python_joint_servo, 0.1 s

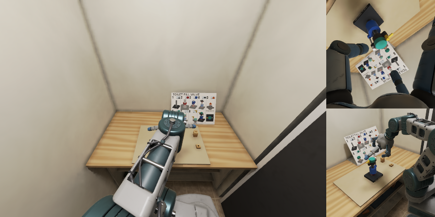R joints -65 100 -32 133 -15 42 -12, 439 22 296, 59 -17 -79, 79 -9 61, 75, tips 0 -47 157, 124 0 138, 0 47 158, -124 0 138. Torso joints 588. Base. Camera 26 147 755, 79 -15 -60, -18 -98 0
arm.servo_j([-1.138, 1.743, -0.564, 2.324, -0.263, 0.727, -0.214])
arm.gripper.move(0.075)
arm.move_thumb(0.000, -0.047, 0.157)
arm.move_index(0.124, 0.000, 0.138)
arm.move_middle(0.000, 0.047, 0.158)
arm.move_ring(-0.124, 0.000, 0.138)
torso.move(0.588)
base.move(0.000, 0.000, 0.000)

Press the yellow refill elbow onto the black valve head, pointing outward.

arm.servo_j([-1.137, 1.742, -0.562, 2.322, -0.262, 0.729, -0.214])
arm.gripper.move(0.094)
arm.move_thumb(0.000, -0.061, 0.161)
arm.move_index(0.116, 0.000, 0.145)
arm.move_middle(0.000, 0.061, 0.161)
arm.move_ring(-0.116, 0.000, 0.145)
